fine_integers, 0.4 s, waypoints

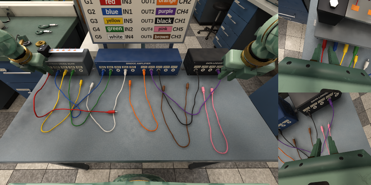R 464 -319 153, 33 -8 -94, -23 -97 0, 23. L 588 453 62, 33 0 -94, 0 -100 0, 23. Base. Head 0 53. Camera 153 0 471, 60 0 -80, 0 -100 0
46415,-31930,15317,30346,-3486,5337,2254,58792,45337,6185,30929,-44,5321,2255,0,0,0,7,9290

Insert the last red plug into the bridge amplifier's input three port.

46390,-31951,15322,30347,-3485,5340,2254,55811,41408,9543,30426,-3207,5266,2255,12,0,-1,28,9290
